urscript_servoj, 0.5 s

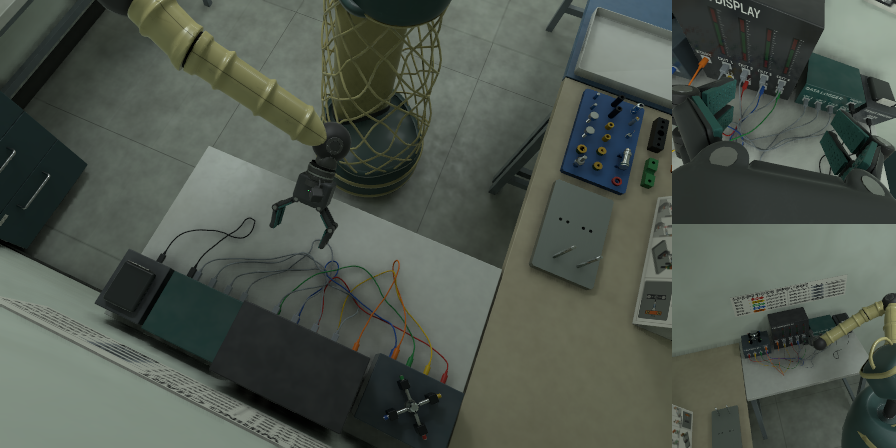R joints 128 70 28 124 28 75 114, 686 -546 244, 59 -56 -58, -69 -73 0, 112. Torso joints 819. Base. Camera 983 -580 1175, -30 13 -95, 34 94 2
servoj([2.2264, 1.2287, 0.4884, 2.1632, 0.4903, 1.3139, 1.9951])
rq_move(1)
set_torso([0.819])
set_base([0.000, 0.000, 0.0000])

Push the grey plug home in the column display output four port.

servoj([2.3270, 1.2666, 0.5077, 2.2413, 0.6449, 1.3686, 1.9075])
set_base([0.000, 0.000, -0.0002])
